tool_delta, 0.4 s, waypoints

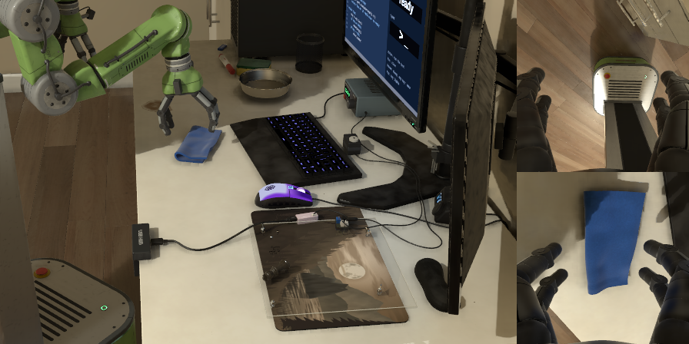R -145 811 1628, 15 99 -2, 98 -15 -12, 93, tips 18 -54 146, 18 54 147, -18 54 146, -18 -54 147. L -491 789 1947, 0 100 0, 81 0 -59, 126, tips 18 74 147, 18 -74 147, -18 -74 147, -18 74 147. Camera 1605, 1 50 87, 100 -2 0

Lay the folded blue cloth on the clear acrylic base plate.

R499499500500500500499t500500500i500500500m500500500r500499500 L501500542
